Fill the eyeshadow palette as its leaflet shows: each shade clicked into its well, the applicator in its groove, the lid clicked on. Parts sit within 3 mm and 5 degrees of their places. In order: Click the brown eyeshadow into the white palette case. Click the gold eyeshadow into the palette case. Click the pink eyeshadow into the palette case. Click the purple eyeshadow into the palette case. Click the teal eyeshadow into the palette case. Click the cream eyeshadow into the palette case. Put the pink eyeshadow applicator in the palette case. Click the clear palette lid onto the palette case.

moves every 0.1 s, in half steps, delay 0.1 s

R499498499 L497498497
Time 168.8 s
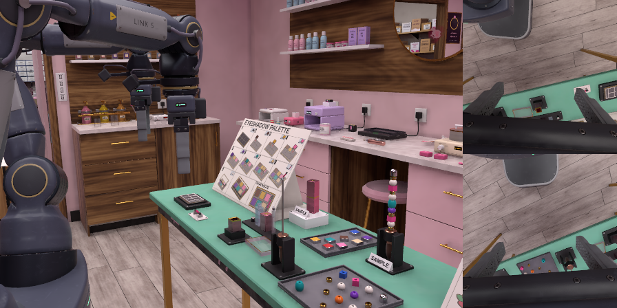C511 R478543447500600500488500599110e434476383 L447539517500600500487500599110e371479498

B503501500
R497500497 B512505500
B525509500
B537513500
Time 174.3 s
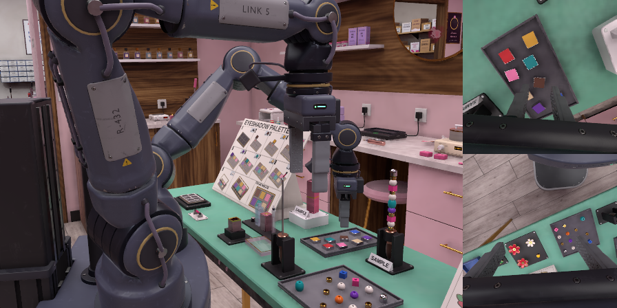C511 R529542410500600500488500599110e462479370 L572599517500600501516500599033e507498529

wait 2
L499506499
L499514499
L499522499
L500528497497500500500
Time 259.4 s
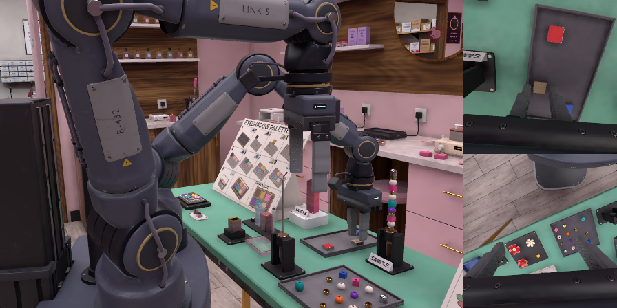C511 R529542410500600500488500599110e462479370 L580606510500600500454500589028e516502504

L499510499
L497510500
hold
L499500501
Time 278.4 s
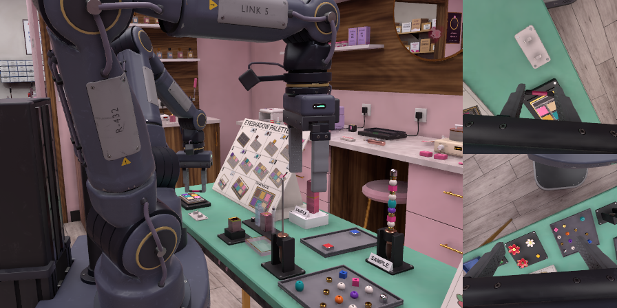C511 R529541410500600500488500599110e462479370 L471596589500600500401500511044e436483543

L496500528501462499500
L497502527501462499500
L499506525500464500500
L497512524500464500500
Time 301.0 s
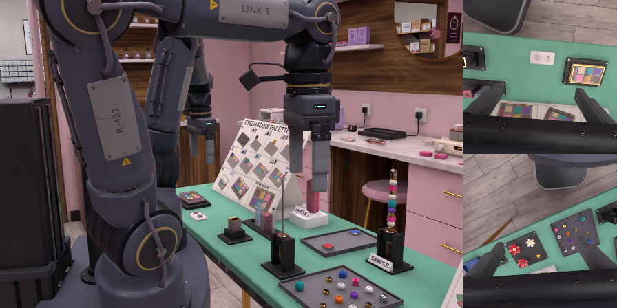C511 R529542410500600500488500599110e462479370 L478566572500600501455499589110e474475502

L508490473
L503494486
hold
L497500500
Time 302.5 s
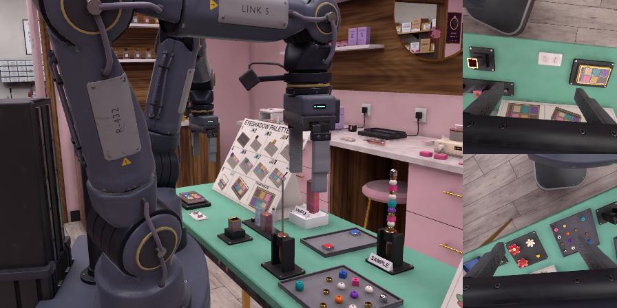C511 R529541410500600500488500599110e462479370 L480564568500600500455500589110e476476496

hold
hold
hold
hold
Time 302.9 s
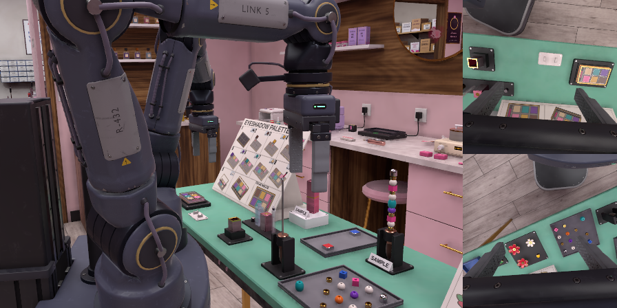C511 R529541410500600500488500599110e462479370 L480564568500600500455500589110e476476496

done
